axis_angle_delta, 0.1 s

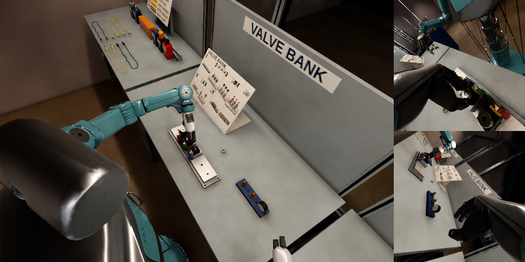R 481 -260 172, 50 18 -85, 45 78 44, 30, tips 15 24 125, 24 69 125, 6 69 125. L 460 332 118, 0 0 -100, 19 98 0, 31, tips 15 -24 125, 24 -69 126, 7 -70 126. Base. Camera 182 -229 977, 30 53 -79, 87 -49 0

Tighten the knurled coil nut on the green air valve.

right gripper: 3.0; thumb: 0.0 0.0 0.0; index: 0.0 0.0 0.0
left position: 0.0 0.0 0.1; rotation: 0.01 0.00 1.00 0.8; gripper: 3.1; thumb: 0.0 0.0 0.0; index: 0.0 0.0 0.0; middle: 0.0 0.0 0.0
base: 0.0 0.0 0.0
